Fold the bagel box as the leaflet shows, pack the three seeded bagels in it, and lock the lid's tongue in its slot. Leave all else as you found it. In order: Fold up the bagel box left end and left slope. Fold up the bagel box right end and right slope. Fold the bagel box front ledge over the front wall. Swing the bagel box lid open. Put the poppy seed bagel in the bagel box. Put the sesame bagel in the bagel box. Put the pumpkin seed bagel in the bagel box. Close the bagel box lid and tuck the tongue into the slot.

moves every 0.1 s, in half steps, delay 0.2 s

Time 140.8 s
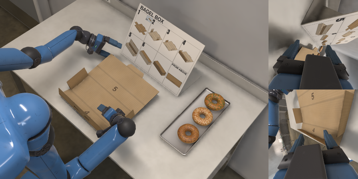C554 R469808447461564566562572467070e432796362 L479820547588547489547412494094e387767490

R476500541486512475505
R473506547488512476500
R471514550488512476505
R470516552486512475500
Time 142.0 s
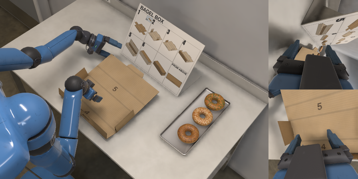C554 R451817480521587544574516434093e433795379 L479820547588547489547412494094e387767490

R481530544492506485500
R490530531496504491500
R501528514
R507524508
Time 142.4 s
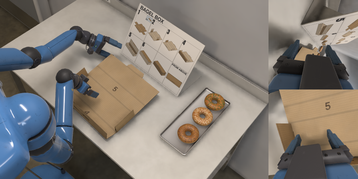C554 R447824490534587536571501429093e430792391 L479820547588547489547412494094e387767490

R506522506
R503514504
hold
hold
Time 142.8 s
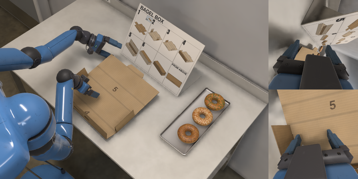C554 R448830493536586535570500429093e430791393 L479820547588547489547412494094e387767490

hold
hold
hold
hold
L498498499
